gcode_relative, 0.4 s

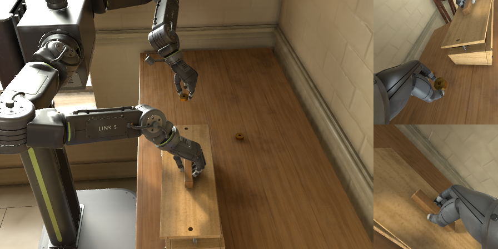R 408 -414 149, 0 0 -100, 100 3 0, 17, tips 13 24 104, 17 53 105, 4 53 105, -11 52 103, -22 51 92. L 423 -74 147, -1 0 -100, -77 64 0, 10, tips 13 -24 104, 13 -55 105, 5 -38 54, -9 -35 49, -18 -34 44. Base. Camera 349 -1167 893, 6 78 -62, 100 -7 0

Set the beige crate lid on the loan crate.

T1 G91 G1 X0.4 Y1.0 Z-3.4 A0.2 B0.0 C1.7 S1.4
T2 G91 G1 X0.0 Y0.0 Z0.0 A0.0 B0.0 C0.0 S0.0
T2 M100 (thumb) -0.6 5.3 3.0
T2 M100 (index) -1.1 -4.4 3.9
T2 M100 (ring) 0.1 -0.9 -2.3
T2 M100 (little) 0.0 -0.7 -1.7
